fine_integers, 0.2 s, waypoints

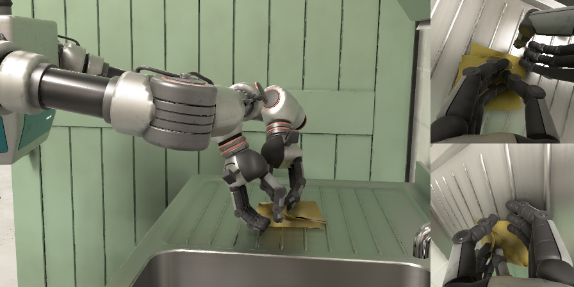R 599 -90 24, 44 -19 -88, -82 31 -48, 14, tips 0 -17 145, 23 15 147, 0 15 147, -23 15 146. L 640 -27 41, -1 -57 -82, -99 -8 6, 0, tips 0 8 145, 23 2 144, 0 -9 149, -23 3 144. Base. Camera 435 -1210 380, 5 98 -18, 100 -5 1
59899,-8961,2434,-15910,23178,-6054,1417,0,-1671,14490,2303,1490,14703,0,1516,14650,-2303,1506,14649,64005,-2711,4104,19573,-17683,5430,0,0,808,14532,2303,154,14406,0,-941,14872,-2303,319,14402,0,0,0

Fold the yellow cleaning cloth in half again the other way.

59942,-9032,2138,-15965,23190,-6123,1456,0,-1695,14473,2303,1477,14707,0,1566,14654,-2303,2465,14922,64001,-2711,4061,19273,-17883,5263,0,0,-398,13925,2303,164,14474,0,374,14335,-2303,295,14464,-6,-23,-6
